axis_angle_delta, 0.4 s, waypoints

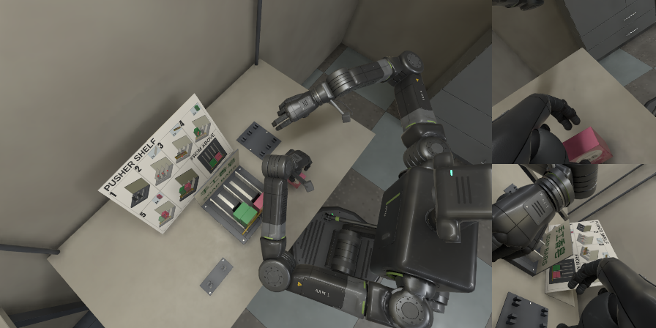R 495 -220 192, 42 5 -91, 54 79 29, 50, tips 15 14 124, 24 79 125, 6 79 125, -10 40 66, -21 39 60. L 387 -96 102, -13 5 -99, 36 93 0, 49, tips 15 -15 124, 24 -79 125, 6 -79 125, -10 -40 66, -21 -39 60. Base. Camera 453 272 995, 13 -35 -93, -94 -35 0

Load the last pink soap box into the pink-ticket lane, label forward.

right position: 0.0 0.0 0.0; gripper: 5.0; thumb: 0.0 0.0 0.0; index: 0.0 0.0 0.0; middle: 0.0 0.0 0.0; ring: 0.0 0.0 0.0; little: 0.1 0.0 0.0
left position: 0.0 0.1 -1.7; rotation: -0.08 -0.74 0.67 0.1; gripper: 4.9; thumb: 0.0 0.0 0.0; index: 0.0 0.0 0.0; middle: 0.0 0.0 0.0; ring: 0.0 0.0 0.0; little: -0.1 0.0 0.0
base: 0.0 0.0 0.0
